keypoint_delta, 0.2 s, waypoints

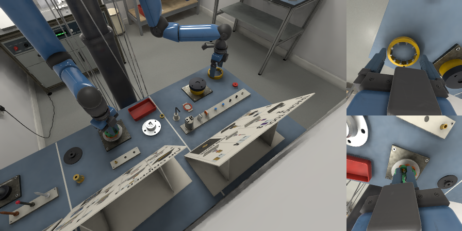R -302 616 356, 0 100 0, -46 0 -89, 16. L 221 642 766, 0 100 0, -56 0 -83, 94. Base. Camera 680, -4 82 57, 100 5 0

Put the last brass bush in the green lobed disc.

R500484500500500500500500500 L500500500501500499499500501 B500500500
